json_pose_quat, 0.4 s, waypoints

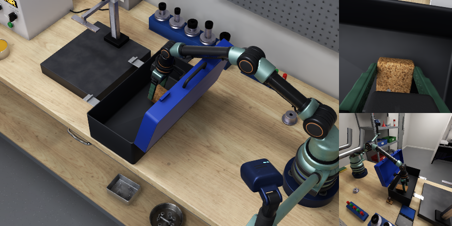R 608 27 56, 22 1 -98, 4 -100 0, 61. Camera -148 974 1396, 38 -51 -77, -79 -61 2
{"arm": {"position": [0.608, 0.027, 0.056], "rotation": [0.002, -0.994, -0.021, -0.109], "gripper": 0.061}}

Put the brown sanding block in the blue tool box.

{"arm": {"position": [0.608, 0.027, 0.054], "rotation": [0.003, -0.994, -0.021, -0.108], "gripper": 0.080}}
